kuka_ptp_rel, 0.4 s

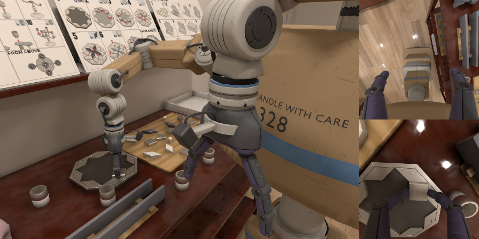R joints 38 87 -54 115 -75 -10 56, 241 -494 797, 0 0 -100, 50 86 0, 36, tips 0 -28 146, 0 25 146. L joints 124 -15 -89 87 -84 32 -76, 283 -32 1032, 0 0 -100, 0 -100 0, 126, tips 0 75 146, 0 -74 147. Torso joints 469. Base. Camera 513 140 1276, -59 -70 -40, -77 64 1

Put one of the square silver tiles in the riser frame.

R: GRIP(43.8)
R: SET_thumb({thumb_x 0.0, thumb_y -13.7, thumb_z 2.4})
R: SET_index({index_x 0.0, index_y 17.3, index_z 3.0})
